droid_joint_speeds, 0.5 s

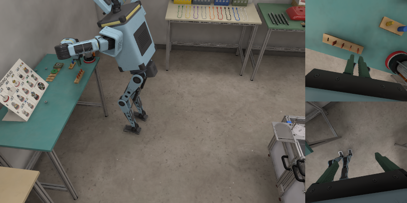R joints -11 117 19 135 98 -64 54, 330 -332 992, 0 1 -100, 0 -100 -1, 110. L joints 120 56 -118 128 -97 72 -90, 368 246 923, 0 0 -100, 32 -95 0, 14. Torso joints 467. Base. Camera -827 1626 2107, 25 -67 -70, -94 -34 -2

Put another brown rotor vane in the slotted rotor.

[0.01, 0.00, 0.00, 0.00, 0.00, -0.01, 0.00, 0.00, 0.00, 0.48, -0.14, -0.03, -0.13, -0.02, -0.59, 0.87, -0.001, 0.000, 0.000, 0.000]
